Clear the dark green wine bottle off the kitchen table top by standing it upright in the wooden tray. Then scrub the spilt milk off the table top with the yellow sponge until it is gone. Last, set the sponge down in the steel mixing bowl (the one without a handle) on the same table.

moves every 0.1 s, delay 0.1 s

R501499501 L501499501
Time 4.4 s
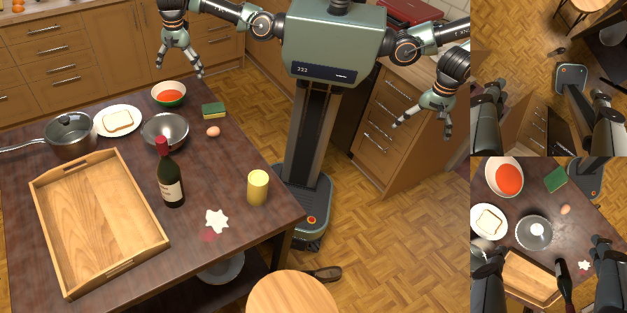C549 R456663487501600501596499471126t500425646i512574647m488574647e453632561 L644683437499600499404499529126t500575645i512426647m488426647e708609484

R501498501 L501498501
R501494501e500496500 L501494501e500495500
R501488502e498493499 L501489501e500489499
R500483501e499486499 L500483501e500483499
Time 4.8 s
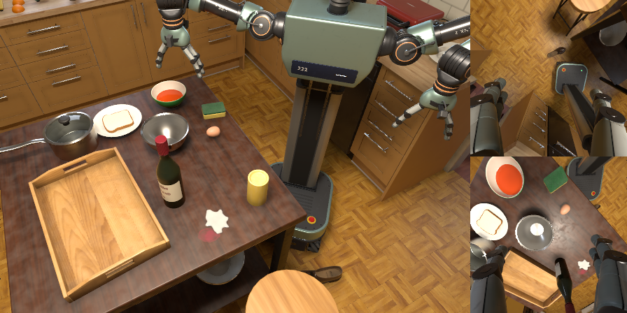C549 R456661487501600501596499471126t500425646i512574647m488574647e454631561 L645681437499600499404499529126t500575645i512426647m488426647e708608484

R500479501e501477501 L500479501e499478500
R501474501e504466503 L501474501e497473503
R501472501e507461504 L501472501e496471504
R501475501e504470502 L501475501e498475502
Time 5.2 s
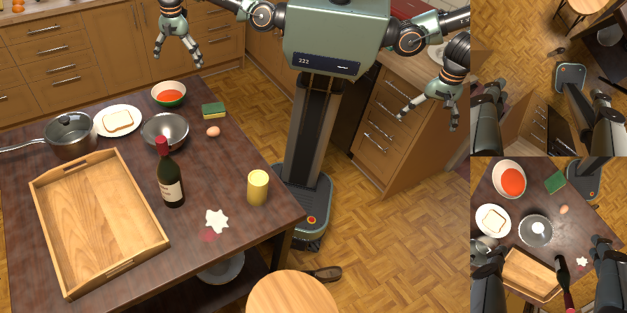C549 R456652487501600501596499471126t500425646i512574647m488574647e454621561 L644671437499600499404499529126t500575645i512426647m488426647e707599485

R501477501e500477500 L501478501e500478500
R501479501e499481500 L500480501e500480499
R500478501e501478500 L500479501e499479500
R501479501e500480500 L501479501e500480500
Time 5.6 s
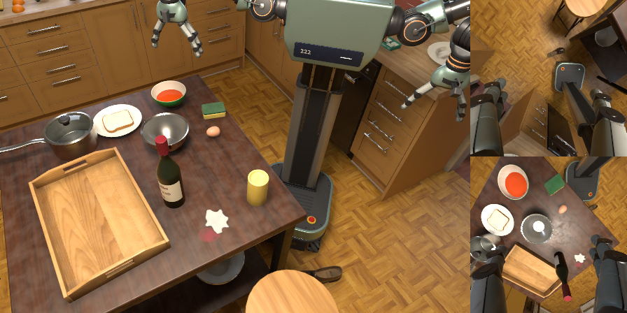C549 R456642487501600501596499471126t500425646i512574647m488574647e455609562 L644662437499600499404499529126t500575645i512426647m488426647e707589485

R501478501e500479500 L501478501e500479500
R501477501e500478500 L501477502e500478500
R501477501e500477500 L501477502e500477500
R501478501e500479500 L501478501e500478500
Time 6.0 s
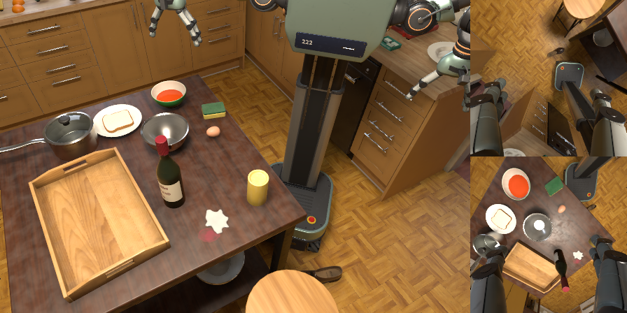C549 R456633487501600501596499471126t500425646i512574647m488574647e455600562 L644652438499600499404499529126t500575645i512426647m488426647e707580485

R501478501e500479500 L501478501e500478500
R501478501e499480500 L500479501e500480499
R501477502e499480500 L501478501e501479499
R501478502e499480500 L501478501e500479499
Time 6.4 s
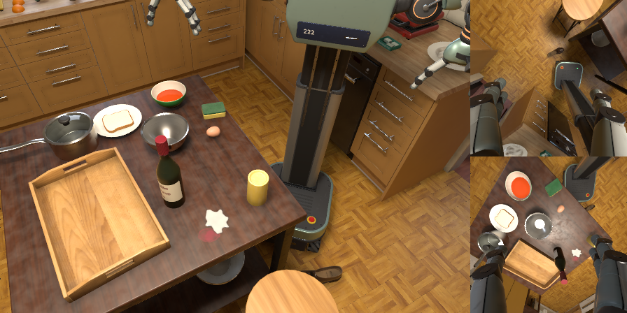C549 R456624487501600501596499471126t500425646i512574647m488574647e455591562 L644643437499600499404499529126t500575645i512426647m488426647e707571485

R501479501e500479500 L501479501e500479500
R500478501e500478500 L501478501e500478500
R500479501e498483499 L501479501e501480499
R501483501e494494496 L501483501e503485496
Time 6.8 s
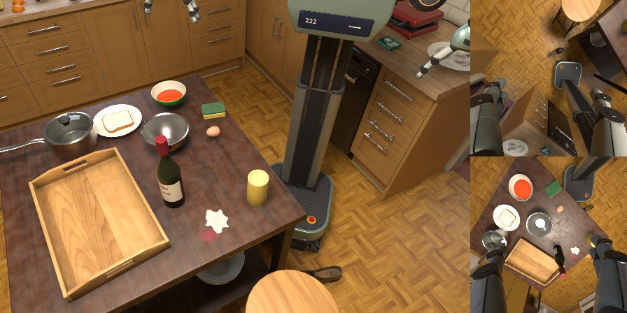C549 R456615487501600501596499471126t500425646i512574647m488574647e455582562 L645634437499600499404499529126t500575645i512426647m488426647e707561485

R501487502e494499496 L500488501e503490496
R501493501e497499498 L500494501e501495498
Re500498500 Le500498501
hold
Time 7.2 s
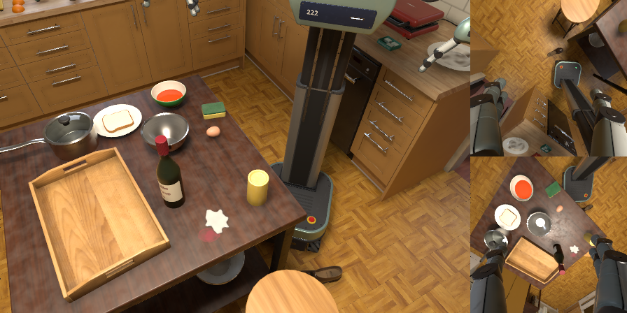C549 R456611487501600501596499471126t500425646i512574647m488574647e453580560 L644630437499600499404499529126t500575645i512426647m488426647e708557484

hold
hold
hold
R501500501
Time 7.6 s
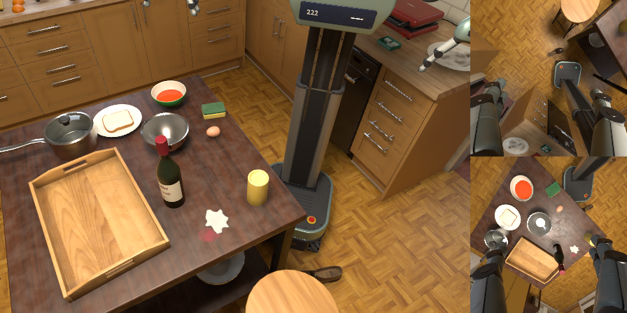C549 R456610487501600501596499471126t500425646i512574647m488574647e453580560 L644630437499600499404499529126t500575645i512426647m488426647e708557484

R502502499499499499500 L501499501
R503505495498497498500
R506509490497495497500
R509513487496493496500
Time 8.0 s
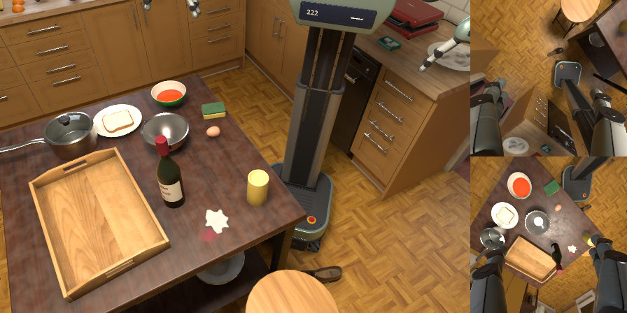C549 R457612485503600499597497474126t500425646i512574647m488574647e452582560 L644630437499600499404499529126t500575645i512426647m488426647e708556484

R512517483495491494500
R514520479493490493500
R516523476492490492500e497508495
R520526473490488491500e497510494
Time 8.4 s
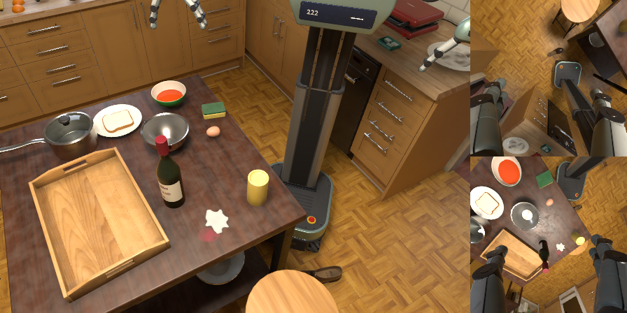C549 R463621476513599492598486488126t500425646i512574647m488574647e451585557 L644630437499600499404499529126t500575645i512426647m488426647e708557484

R523527473489488490500e497514494
R526528471487488489500e497520494
R528529471485488489500e496522493
R530529471483489488500e496525493
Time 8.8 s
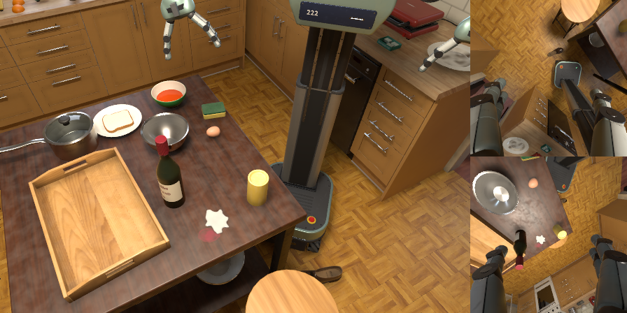C549 R473633464530593480595471509126t500425646i512574647m488574647e450590555 L644630437499600499404499529126t500575645i512426647m488426647e708556484

R532529472482490487500e497526495
R532527473481492487500e500527497
R531525475480494488500e502527500
R529524477479497489500e502528502
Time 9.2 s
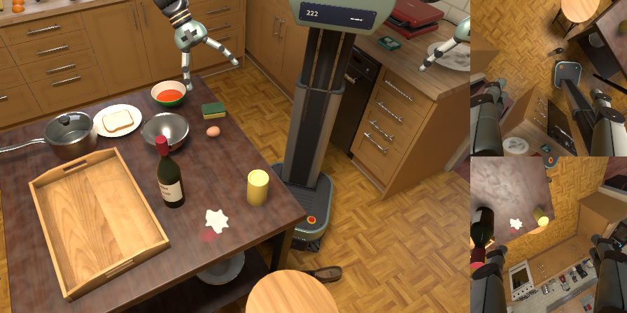C549 R487645451550578463586459530126t500425646i512574647m488574647e449601553 L644630437499600499404499529126t500575645i512426647m488426647e708556484

R527522479478500489500
R523520482479503490500
R517519485480505493500
R512517488480508494500
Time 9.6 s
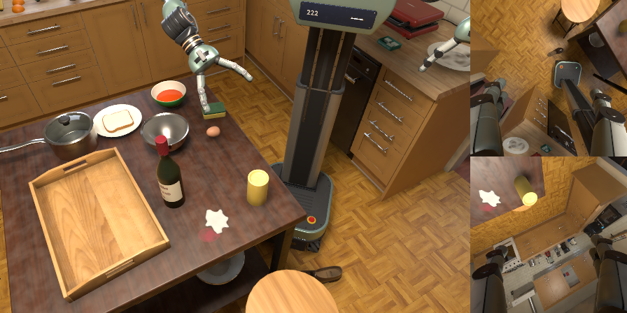C549 R498654442560556442580458542126t500425646i512574647m488574647e450611555 L644630437499600499404499529126t500575645i512426647m488426647e708557484

R506517492482511495500
R501517496484513497500
R496518499486515499500
R492518503488517501500
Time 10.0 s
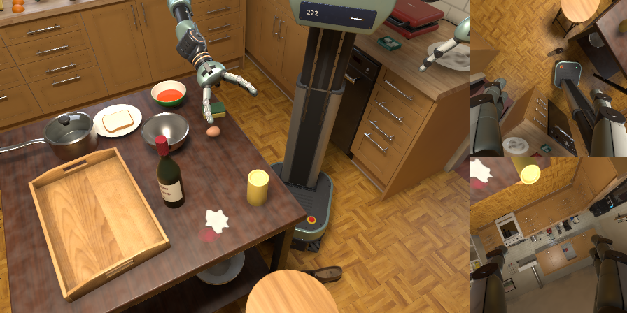C549 R499661437552534421584463539126t500425646i512574647m488574647e455623560 L644630437499600499404499529126t500575645i512426647m488426647e708557484

R488518507490518502500
R485518510492518504500
R483519514495518505500
R482519517497518505500
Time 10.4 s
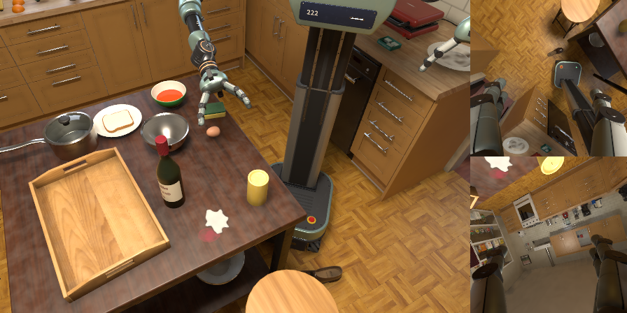C549 R493669439528524407593471521126t500425646i512574647m488574647e461631569 L644630437499600499404499529126t500575645i512426647m488426647e708556484

R482518519498517505500
R483516520500516505500
R485514520501514506500
R486514520502512506500
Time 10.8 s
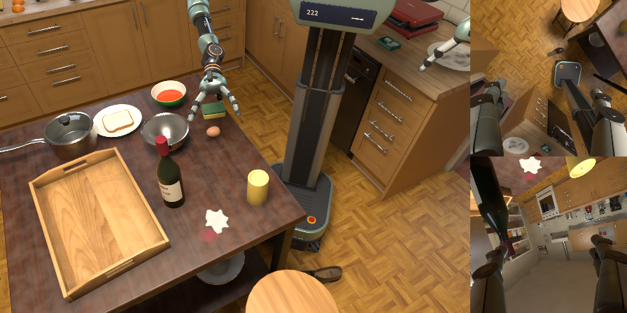C549 R484676447503524403598479497126t500425646i512574647m488574647e467633576 L645630437499600499404499529126t500575645i512426647m488426647e708556484

R488512518502510505500
R490509515502509503500
R493507512502507503500
R495504509501505502500
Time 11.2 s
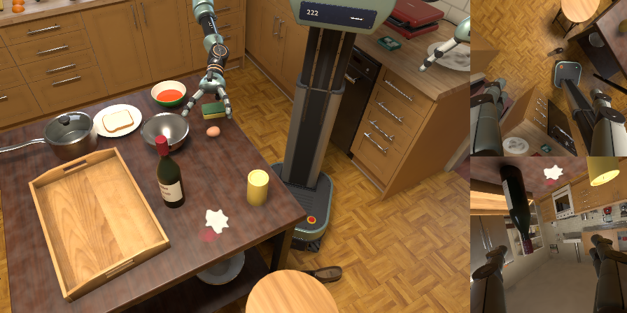C549 R479681454487526404597485483126t500425646i512574647m488574647e471634581 L645630437499600499404499529126t500575645i512426647m488426647e708556484

R497502506
R499500503500501500500
hold
hold
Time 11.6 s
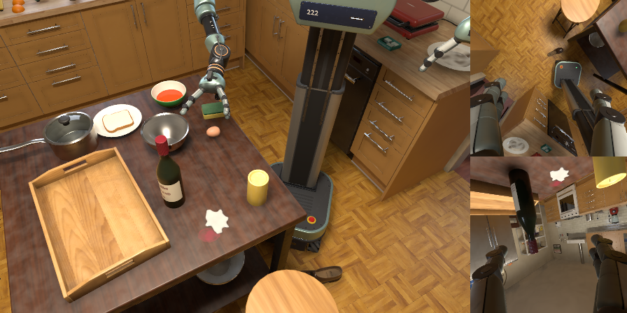C549 R477682456483526405597487479126t500425646i512574647m488574647e472634583 L645630437499600499404499529126t500575645i512426647m488426647e708556484

hold
hold
R501498501
hold
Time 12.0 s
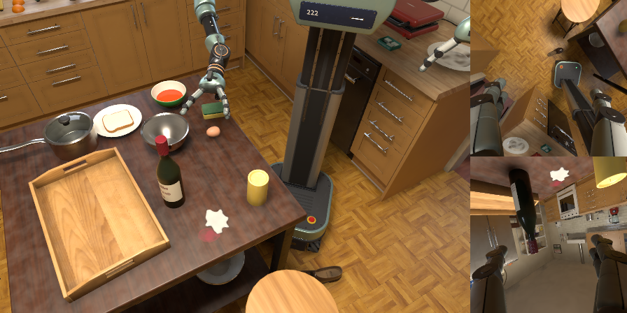C549 R477682456483526405597487479126t500425646i512574647m488574647e472634583 L645630437499600499404499529126t500575645i512426647m488426647e708556484

hold
R499500500501501501500
R496504494503504501500
R492508488504506500500
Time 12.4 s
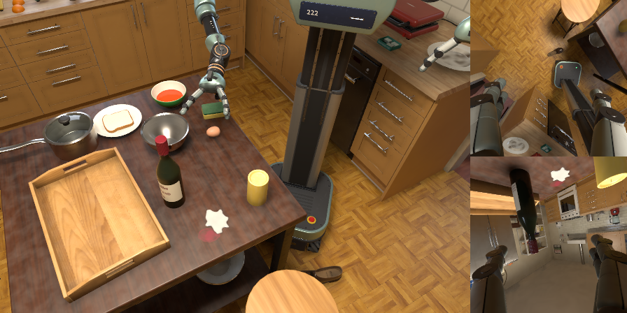C549 R477683455482527406597488478126t500425646i512574647m488574647e472634583 L644630437499600499404499529126t500575645i512426647m488426647e708556484

R491510484505507500500
R491511482505508501500
R491512481506508501500
R491511481506508501500
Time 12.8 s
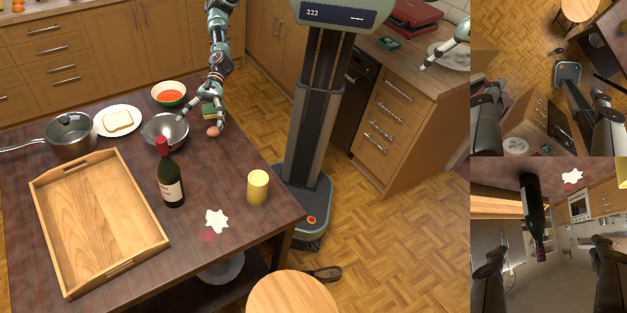C549 R473688448471533410594490466126t500425646i512574647m488574647e486652580 L645630438499600499404499529126t500575645i512426647m488426647e708556484

R490511481506508501500
R490512482506508500500
R490512482506508500500
R490511482506508500500
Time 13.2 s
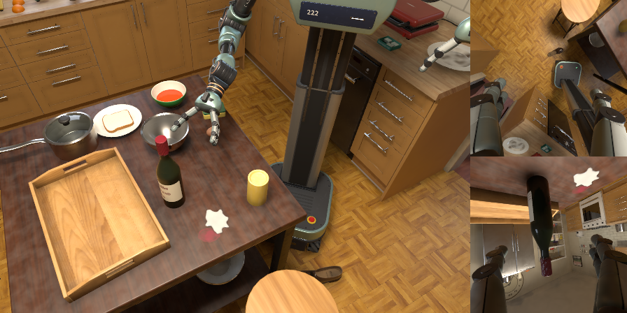C549 R468693440461541418589494455126t500425646i512574647m488574647e500667569 L645630437499600499404499529126t500575645i512426647m488426647e708556484

R490511482507509501500
R490511482506508501500
R490511482504506500500
R489510484
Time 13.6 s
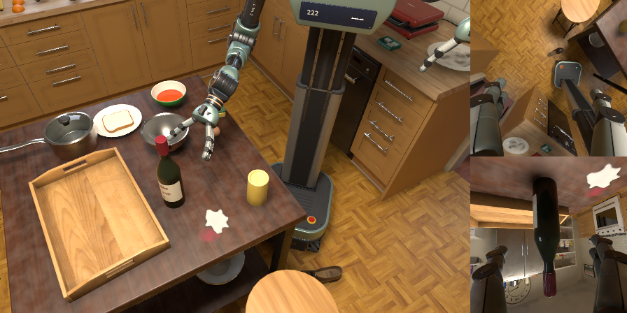C549 R464698432451547426583499444126t500425646i512574647m488574647e510675554 L645630437499600499404499529126t500575645i512426647m488426647e708556484

R488510485
R487510486
R487509486
R488509486
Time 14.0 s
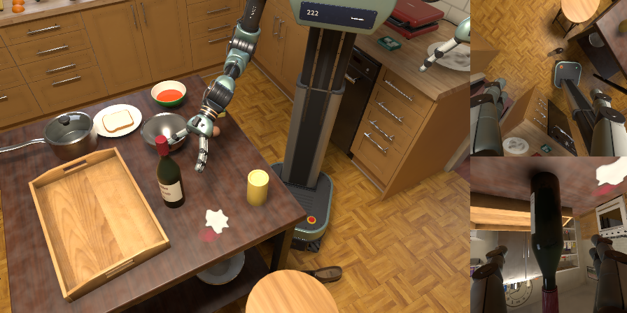C549 R459703424450548428582500443126t500425646i512574647m488574647e510676545 L645630437499600499404499529126t500575645i512426647m488426647e708557484

R488510485
R489510485
R490508487
R492506491
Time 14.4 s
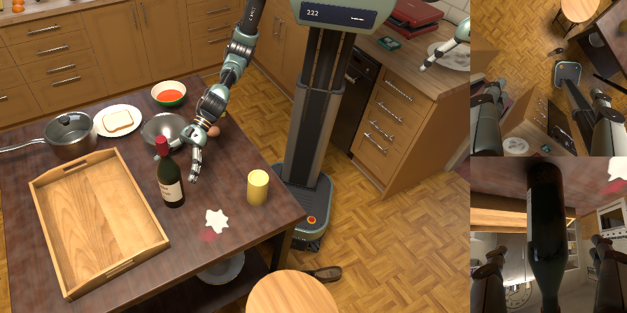C549 R454708417450548428582500443126t500425646i512574647m488574647e508676537 L645630437499600499404499529126t500575645i512426647m488426647e708556484

R494505493
R494504493
R494504493
R494504493
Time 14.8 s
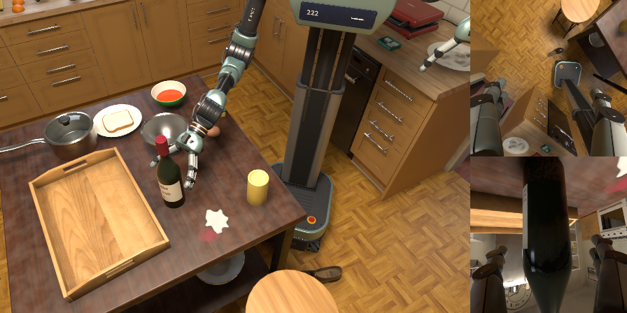C549 R451710414450548427582500443126t500425646i512574647m488574647e507676532 L645630437499600499404499529126t500575645i512426647m488426647e708557484

R496503496
hold
hold
hold
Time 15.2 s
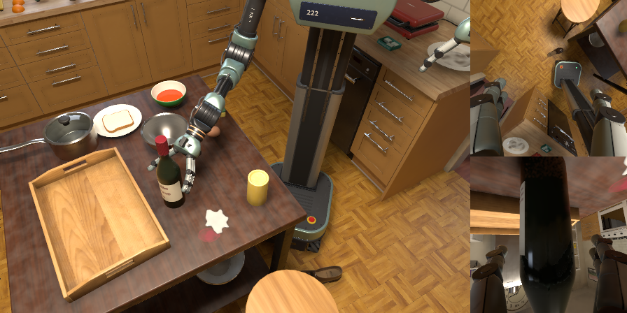C549 R450712412450548428582500443126t500425646i512574647m488574647e506676530 L645630437499600499404499529126t500575645i512426647m488426647e708557484

hold
R500499501
hold
R499500501
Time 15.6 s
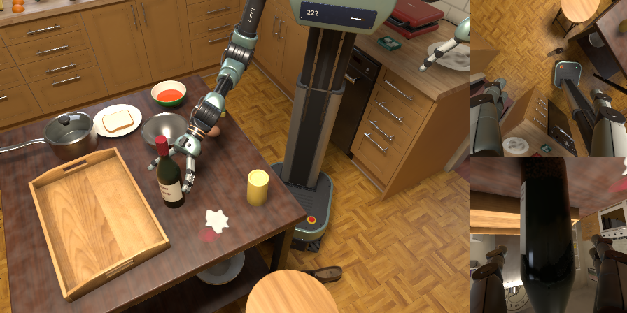C549 R450711412450548428582500443126t500425646i512574647m488574647e506676530 L645630437499600499404499529126t500575645i512426647m488426647e708557484

hold
hold
hold
Rt500505500i500495500m500495500
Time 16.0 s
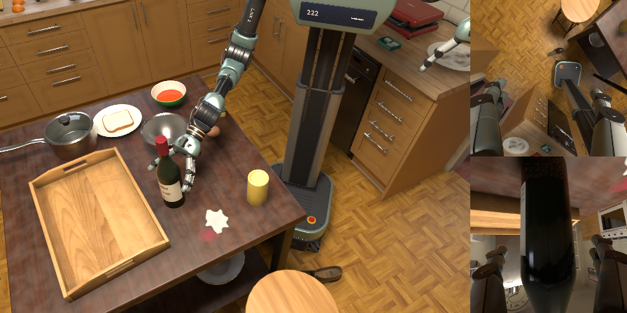C549 R449712412450548428582500443126t500425646i512574647m488574647e506676530 L645630437499600499404499529126t500575645i512426647m488426647e708557484

hold
Ri500496500m500496500
Rt500504500i500496500m500496500
Ri500496500m500496500
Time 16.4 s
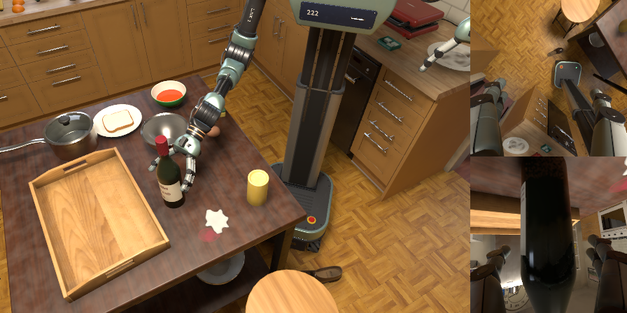C549 R450712412450548428582500443121t500430646i512568647m488568647e506676530 L645630437499600499404499529126t500575645i512426647m488426647e708557484

Rt500503500i500496500m500496500
Rt500503500i500496500m500496500
Ri500496500m500496500
Rt500503500i500496500m500496500
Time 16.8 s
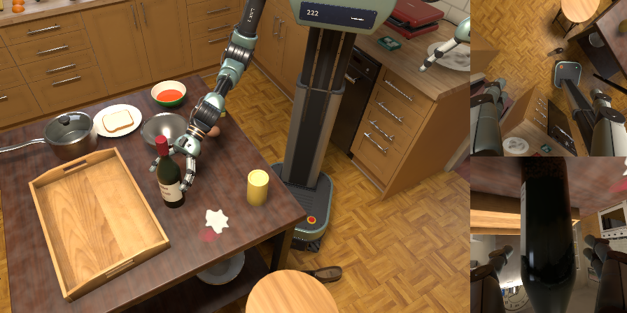C549 R449712412450548428582500443111t500435646i512563647m488563647e506676530 L645630437499600499404499529126t500575645i512426647m488426647e708557484

Rt500503500i500496500m500496500
Rt500503500i500496500m500496500
Rt500503500i500496500m500496500
Rt500503500i500496500m500496500
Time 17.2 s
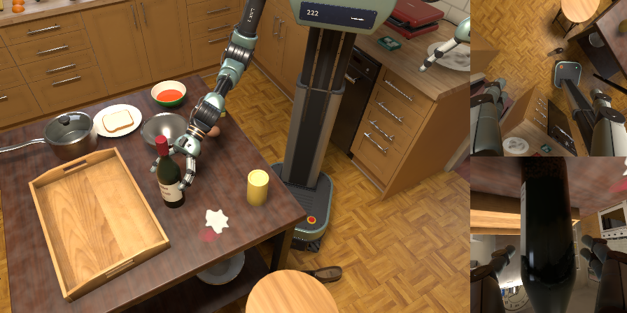C549 R449712412450548428582500443103t500438646i512558647m488558647e506676530 L645630437499600499404499529126t500575645i512426647m488426647e708557484

Rt500503500i500496500m500496500
Rt500503500i500496500m500496500
Rt500503500i500496500m500496500
Rt500504500i500496500m500496500
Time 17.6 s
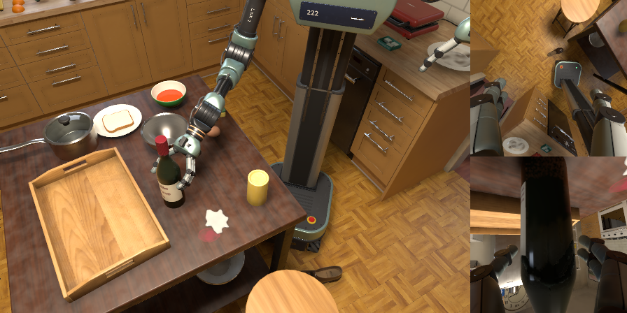C549 R450712412450548428582500443095t500442646i512554647m488554647e506676530 L645630437499600499404499529126t500575645i512426647m488426647e708557484

Ri500496500m500496500
Rt500504500i500496500m500496500
Rt500504500i500496500m500496500
Rt500504500i500496500m500496500
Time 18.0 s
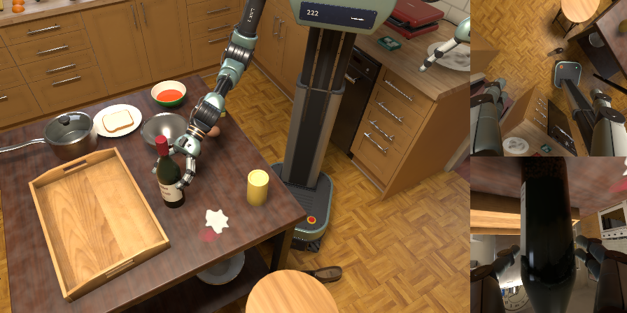C549 R450712412450548428582500443086t500446646i512549647m488549647e506676530 L645630437499600499404499529126t500575645i512426647m488426647e708557484

Rt500504500i500496500m500496500
Rt500504500i500496500m500496500
Rt500504500i500496500m500496500
Rt500504500i500495500m500495500
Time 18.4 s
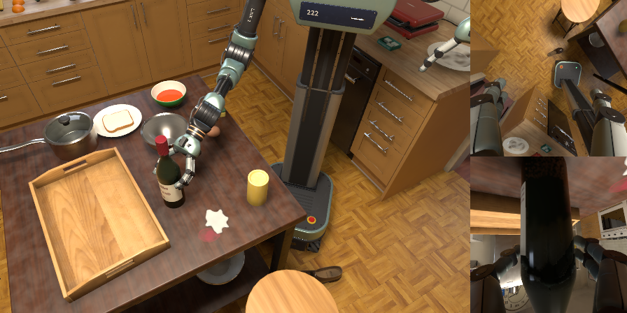C549 R450712412450548428582500443077t500451646i512545647m488545647e506676530 L645630437499600499404499529126t500575645i512426647m488426647e708557484

Ri500495500m500495500
Rt500503500i500495500m500495500
Rt500503500i500500499m500495500
Rt500503500i500501500m500495500
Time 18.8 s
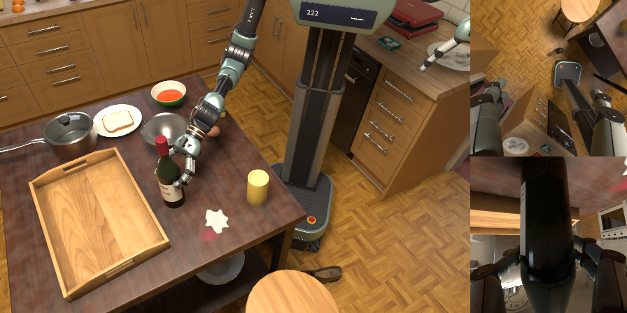C549 R450712412450548428582500443069t500454646i512541647m488539647e506676530 L645630437499600499404499529126t500575645i512426647m488426647e708557484

Rt500499500m500499500
Rt500507499i500494500m500495499
Rt500516498i500486499m500488498
Rt500525495i500480497m500481496
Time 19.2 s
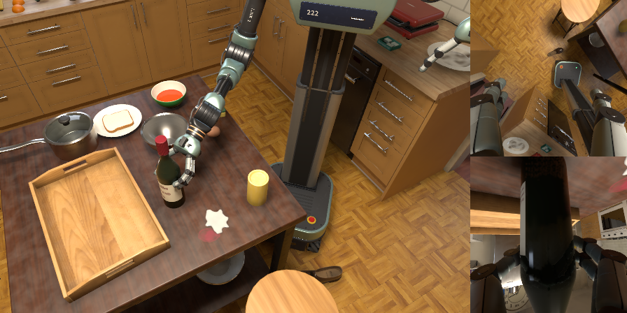C549 R450712412450548428582500443066t500456646i512541647m488538647e506676530 L645630437499600499404499529126t500575645i512426647m488426647e708557484

Rt500523496
Rt500525495i500479496m500480496
Rm500480496
hold
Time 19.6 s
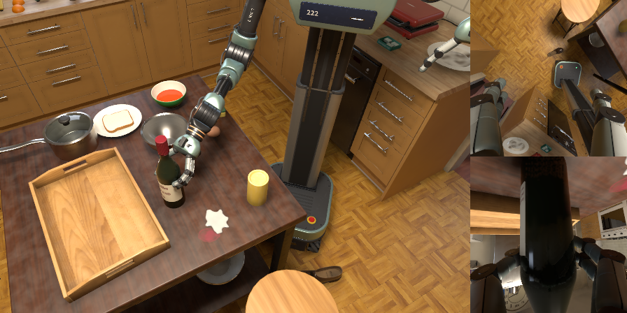C549 R449712412450548428582499443063t500458645i512540647m488537646e506676530 L644630437499600499404499529126t500575645i512426647m488426647e708557484

hold
R501495502
R501491502
R500488501
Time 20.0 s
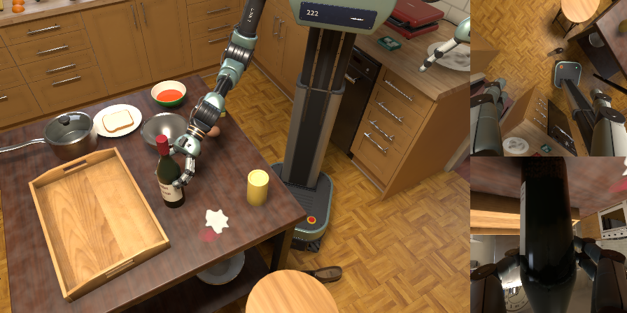C549 R450711412450548428582499443063t500458645i512540647m488537646e506676530 L644630437499600499404499529126t500575645i512426647m488426647e708557484

R500484500
R501479500
R502479502t500523495i500476495m500483496
R501482503t500515497i500477495m500486498
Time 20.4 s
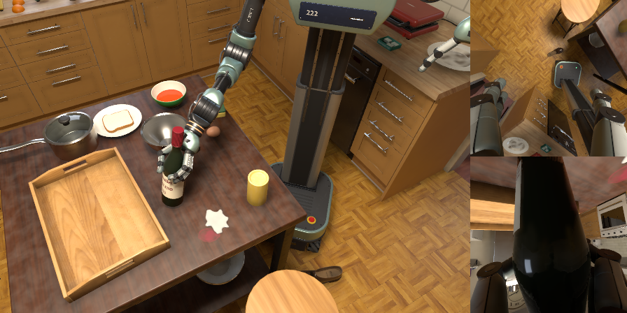C549 R449705411450547427582499443029t500477642i512526644m488520643e505675530 L644630437499600499404499529126t500575645i512426647m488426647e708557484

R499482501t500510498i500486498m500489499
R498480501t500508498i500488498m500492499
R500479502t500506499i500491498m500495499
R501478503t500509498i500487497m500491499
